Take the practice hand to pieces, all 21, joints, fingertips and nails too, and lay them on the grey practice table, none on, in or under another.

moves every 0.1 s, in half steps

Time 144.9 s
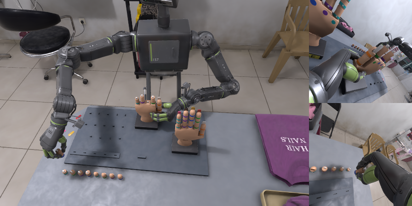C549 R391688346496600495441494420010t514534623i523556624m506561625r490543556l478542551e395638445 L491693404402514511511500599022t515472624i524435625m506435625r489457556l478459551e604709460

R437566457496514502500
R451578466496510502500
R475580480496506502500
R494572492
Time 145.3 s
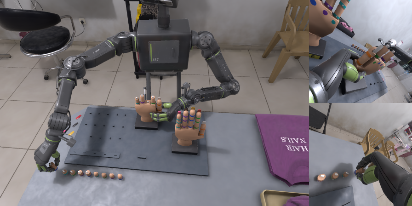C549 R382704340495600494435492424010t514534623i523556624m506561625r490543556l478542551e401646438 L491693404402514511511500599022t515472624i524435625m506435625r489457556l478459551e604709460

R504552498
R504532500t500515495i499496499m500488495
R504514500t500514495i499497499m500489495
hold
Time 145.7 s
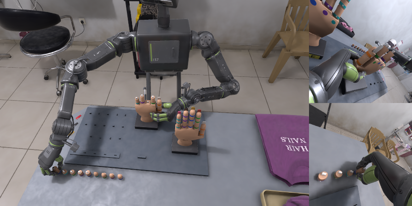C549 R382711340494600494435492424011t514534623i523557624m506561626r490543556l478542551e401650437 L491693404402514511511500599022t515472624i524435625m506435625r489457556l478459551e604709460

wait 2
Rt500517494i499495498m499487494
Ri499494498
R503496503
Rt500518494
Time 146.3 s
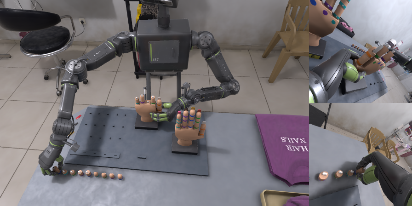C549 R382711340495600494435492424010t514534623i523557624m506561626r490543556l478542551e401650437 L491693404402514511511500599022t515472624i524435625m506435625r489457556l478459551e604709460

hold
hold
R501498502t500509497i500498499m500493497
Rt500500499i500499500m500499500
Rt500498500i500502500m500502500
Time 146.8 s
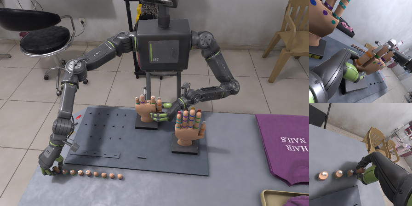C549 R382711340494600494435492424012t514533623i524557624m506562626r490543556l478542551e401650437 L491693404402514511511500599022t515472624i524435625m506435625r489457556l478459551e604709460

Rt500496500i500504500m500504500
Rt500490500i500512500m500511499r500499502l500499501
Rt501487501i500515501m500512500r501497503l500500503
R501484502t501492501m500508500r500498506l500499503
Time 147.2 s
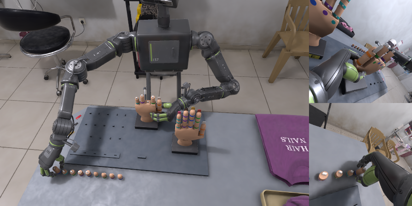C549 R382711340495600494435492424032t514523624i524568625m506572625r490541558l478541552e401650437 L491693404402514511511500599022t515472624i524435625m506435625r489457556l478459551e604709460

R501466502m500502500r500499504l501498506
R501442502r500500503
R506426504r500500502l500500503
R523418519500496500500r500500502l500500502
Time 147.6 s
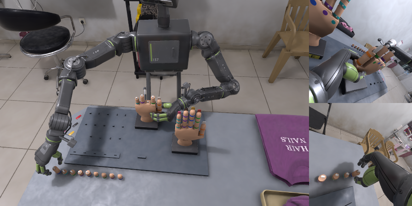C549 R382701340495600494435492424039t515520624i524573625m506574625r490540562l478539558e400646438 L491693404402514511511500599022t515472624i524435625m506435625r489457556l478459551e604709460

R544418534500490500500r500500502
R562430546500486500500r500500502e469458539
R574444554502484499500r500500502l501500501e471464540
R580452558502482499500
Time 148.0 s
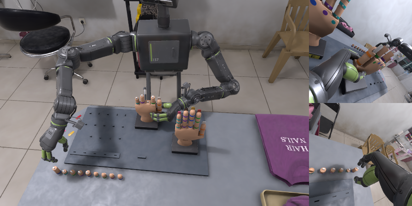C549 R394686348495600493443492418039t515520624i524573625m506574625r490540565l478539559e394637446 L491693404402514511511500599022t515472624i524435625m506435625r489457556l478459551e604709460

R582454557502482499500
R585454558502482499500
R585454558502482499500
R583454559500482500500
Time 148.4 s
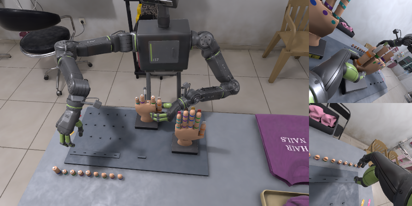C549 R412677360496600493454492412039t515520624i524573625m506574625r490540566l479539560e390633453 L491693404402514511511500599022t515472624i524435625m506435625r489457556l478459551e604709460

R582454557500482500500
R585454558502482499500
R585454558502482499500e505472507
R582456557502482499500
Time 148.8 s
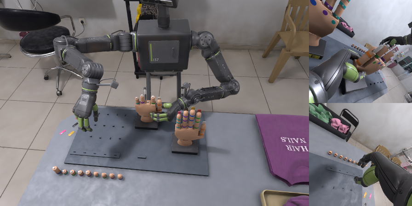C549 R430667372497600492466491406039t515520624i524573625m506574625r490540566l479539560e389629456 L491693404402514511511500599022t515472624i524435625m506435625r489457556l478459551e604709460

R582456557502482499500
R585456558502482499500
R585456558503482501500
R585462558500484500500
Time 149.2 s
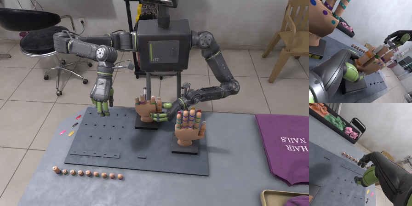C549 R447658384498600492479492403039t515520624i524573625m506574625r490540566l479539560e392623455 L491693404402514511511500599022t515472624i524435625m506435625r489457556l478459551e604709459

R585472560500486500500
R588484561502488499500e534462484
R588492561502492499500
R585504560500494500500
